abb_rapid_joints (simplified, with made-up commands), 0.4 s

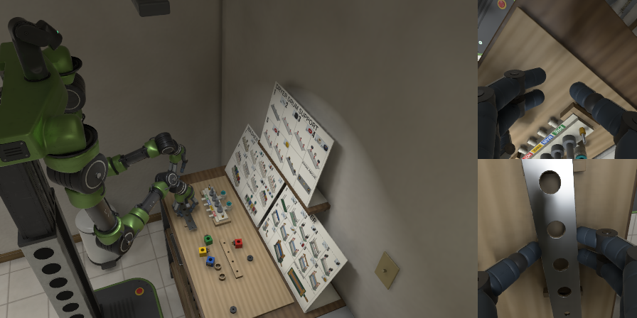R joints -45 3 90 -30 -65 -130, 437 66 36, 0 0 -100, -100 -1 0, 31, tips 0 -23 144, 12 24 147, -12 25 146. L joints -4 -8 117 -24 -77 -142, 459 238 125, 0 0 -100, 82 57 0, 23, tips 0 21 145, 12 -19 147, -12 -20 146. Torso joints 759. Base. Camera 172 -1090 1353, 31 70 -65, 92 -38 4
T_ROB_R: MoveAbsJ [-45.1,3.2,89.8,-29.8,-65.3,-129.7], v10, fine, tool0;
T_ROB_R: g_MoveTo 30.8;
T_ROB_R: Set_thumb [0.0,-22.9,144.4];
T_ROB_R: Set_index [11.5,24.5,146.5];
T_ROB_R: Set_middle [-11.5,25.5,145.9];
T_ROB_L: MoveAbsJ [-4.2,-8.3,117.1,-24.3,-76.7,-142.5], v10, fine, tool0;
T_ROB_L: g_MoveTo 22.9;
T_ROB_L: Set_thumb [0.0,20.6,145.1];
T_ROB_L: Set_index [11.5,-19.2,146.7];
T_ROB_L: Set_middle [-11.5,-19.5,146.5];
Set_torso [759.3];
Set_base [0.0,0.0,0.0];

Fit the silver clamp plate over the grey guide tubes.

T_ROB_R: MoveAbsJ [-45.0,3.2,91.5,-29.4,-66.7,-130.7], v20, fine, tool0;
T_ROB_R: g_MoveTo 16.3;
T_ROB_R: Set_thumb [0.0,-10.0,140.4];
T_ROB_R: Set_index [11.5,9.6,142.4];
T_ROB_R: Set_middle [-11.5,17.4,143.9];
T_ROB_L: MoveAbsJ [-4.2,-8.4,117.1,-24.3,-76.6,-142.4], v10, fine, tool0;
T_ROB_L: g_MoveTo 23.1;
T_ROB_L: Set_thumb [0.0,20.2,145.0];
T_ROB_L: Set_index [11.5,-19.2,146.8];
T_ROB_L: Set_middle [-11.5,-19.6,146.4];
Set_base [0.0,0.1,0.0];
